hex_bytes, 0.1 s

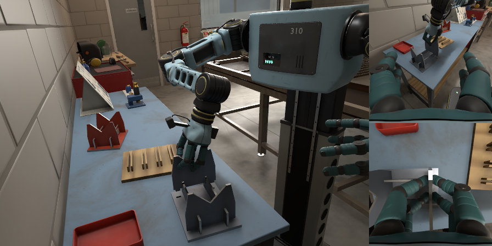R -25 369 571, -37 93 -8, -25 -2 97, 0, tips 18 -7 130, 19 7 130, -19 7 130, -19 -7 130. L 260 243 410, -83 24 50, 52 2 86, 112, tips 19 66 131, 19 -66 131, -19 -66 131, -19 66 131. Base. Camera 477, -3 39 92, 100 8 0

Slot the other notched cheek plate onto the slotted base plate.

7F3802821800800800FFF800800800800800800800800800800800800800800800800800800000800800800800800800800800800800800800800800800
